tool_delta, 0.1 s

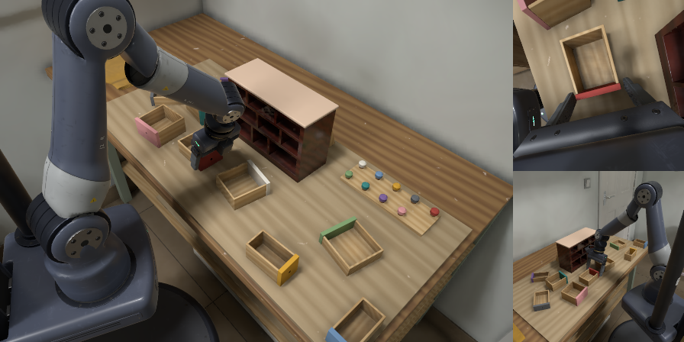R -112 702 730, -23 94 25, 75 0 66, 90. Base. Camera 747, 1 72 69, 100 -1 0

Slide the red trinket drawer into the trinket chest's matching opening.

R500500500500500500461
